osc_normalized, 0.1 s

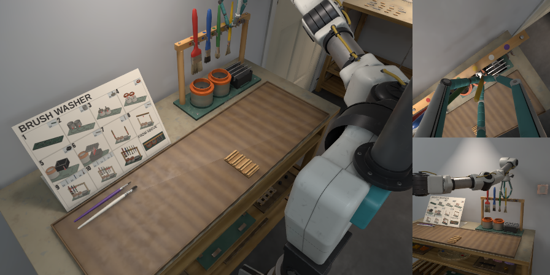R 716 -497 307, 19 0 -98, -89 -42 -17, 7, tips 0 -9 199, 11 6 199, -8 4 198. Base. Camera -30 386 851, 49 -50 -72, -70 -71 2

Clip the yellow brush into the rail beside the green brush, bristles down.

[0.006, 0.003, 0.005, 0.000, 0.000, 0.000, 1.00, 0.000, 0.000, 0.000, 0.000, 0.000, 0.000, 0.000, 0.000, 0.000, 0.000, 0.000, 0.000]
